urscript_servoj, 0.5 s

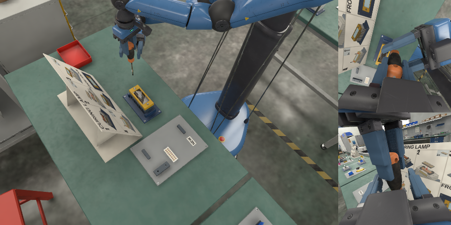R joints 37 -5 87 92 -82 -98, 494 -248 1067, 71 70 2, 70 -71 0, 60. L joints -48 50 49 0 -99 -31, 492 -250 1096, 0 0 -100, -98 -17 0, 31. Torso joints 845. Base. Camera 844 347 1824, -35 -34 -88, -76 65 5
servoj([0.6387, -0.0789, 1.5113, 1.6072, -1.4243, -1.7130]) # right
rq_move(92) # right
servoj([-0.8456, 0.8777, 0.8528, 0.0004, -1.7321, -0.5492]) # left
rq_move(171) # left
set_torso([0.845])
set_base([0.000, 0.000, 0.0000])

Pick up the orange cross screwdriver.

servoj([0.7220, -0.0919, 1.5256, 1.5950, -1.5065, -1.7088]) # right
rq_move(58) # right
servoj([-0.8459, 0.8775, 0.8543, 0.0003, -1.7332, -0.5490]) # left
rq_move(254) # left
set_base([0.000, 0.000, -0.0002])
